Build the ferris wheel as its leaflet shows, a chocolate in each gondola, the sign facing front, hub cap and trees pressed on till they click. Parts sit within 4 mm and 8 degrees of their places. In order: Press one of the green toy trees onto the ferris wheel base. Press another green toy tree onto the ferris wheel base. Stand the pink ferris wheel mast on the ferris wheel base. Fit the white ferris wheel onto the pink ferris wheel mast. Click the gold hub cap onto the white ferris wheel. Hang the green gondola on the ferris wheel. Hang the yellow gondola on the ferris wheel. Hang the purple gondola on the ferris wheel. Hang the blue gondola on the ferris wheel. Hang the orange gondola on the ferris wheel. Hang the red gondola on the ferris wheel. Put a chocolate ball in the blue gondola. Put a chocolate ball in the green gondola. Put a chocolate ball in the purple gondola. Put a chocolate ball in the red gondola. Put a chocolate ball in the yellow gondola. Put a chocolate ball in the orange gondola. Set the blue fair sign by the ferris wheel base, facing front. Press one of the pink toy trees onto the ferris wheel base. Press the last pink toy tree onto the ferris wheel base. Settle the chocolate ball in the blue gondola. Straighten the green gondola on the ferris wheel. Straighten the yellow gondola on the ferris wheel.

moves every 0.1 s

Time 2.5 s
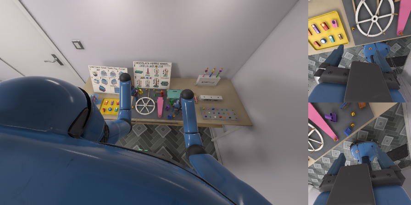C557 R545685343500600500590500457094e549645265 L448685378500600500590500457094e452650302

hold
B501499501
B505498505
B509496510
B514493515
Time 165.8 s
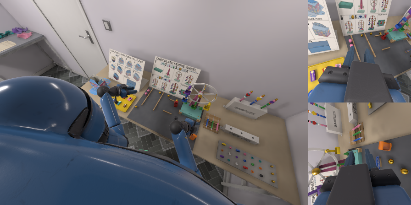C557 R570674311575562523468564430034e550657224 L459657379567553552561500421033e448656280

R504516477503517505500
R503520480503514504500
R501524486502509503500
R500520492501505502500
hold
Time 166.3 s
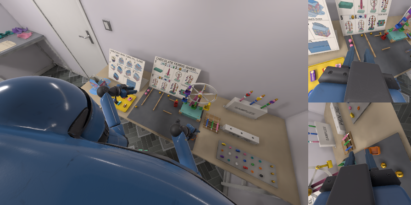C557 R571685303574566512452565441034e551657221 L459657379567553552561500421033e448656280

hold
R499500500
hold
R499505497500501500500
R496513493
R496517494500501500500
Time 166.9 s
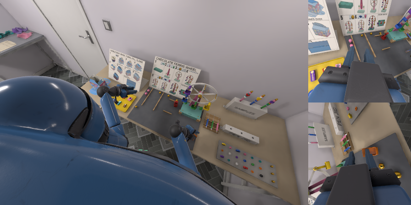C557 R570687302574566511451565441034e551657220 L459657379567553552561500421033e448656280

R500514500
R503511505
R505509506
R504506504
hold
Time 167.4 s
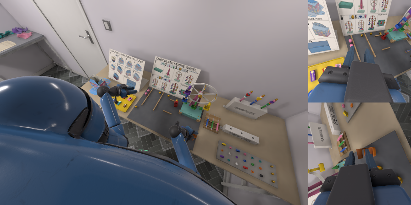C557 R571694303574566510451565442034e551657220 L459657379567553552561500421033e448656280

hold
hold
R500500499500500500477
hold
hold
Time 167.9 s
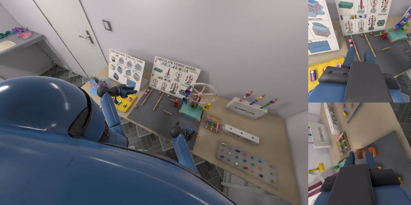C557 R571694303574566510451565442031e551657220 L459657379567553552561500421033e448656280

hold
hold
hold
R500496500500500500494
R500491500
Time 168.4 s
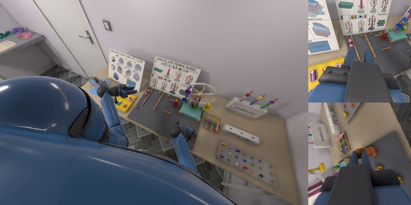C557 R571693303574566510451565442016e551657220 L459657379567553552561500421033e448656280

R500484500
R500477500
R500480500
R500491500
hold
